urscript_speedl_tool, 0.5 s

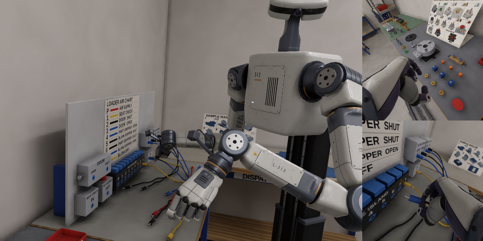R -104 459 1455, -34 91 22, 13 -19 97, 0, tips 19 38 105, 20 47 106, 7 45 63, -10 43 55, -22 42 51. L 16 346 654, -31 93 18, 52 0 86, 18, tips 17 -24 106, 17 -70 107, 6 -44 74, -10 -40 66, -22 -39 60. Base. Camera 574, 1 16 99, 100 -7 0

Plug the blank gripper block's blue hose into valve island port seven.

speedl(in_tool([0.002, 0.065, 0.160, -0.26, -0.09, 0.35]), a=5) # right
rq_move(255) # right
set_thumb([0.000, 0.000, 0.000]) # right
set_index([0.000, 0.000, 0.000]) # right
set_middle([0.000, 0.000, 0.000]) # right
set_ring([0.000, 0.000, 0.000]) # right
set_little([0.000, 0.000, 0.000]) # right
speedl(in_tool([0.000, 0.000, 0.000, 0.00, 0.00, 0.00]), a=5) # left
rq_move(206) # left
set_thumb([0.000, 0.000, 0.000]) # left
set_index([0.000, 0.000, 0.000]) # left
set_middle([0.000, 0.000, 0.000]) # left
set_ring([0.000, 0.000, 0.000]) # left
set_little([0.000, 0.000, 0.000]) # left
set_base([0.000, 0.000, 0.000])
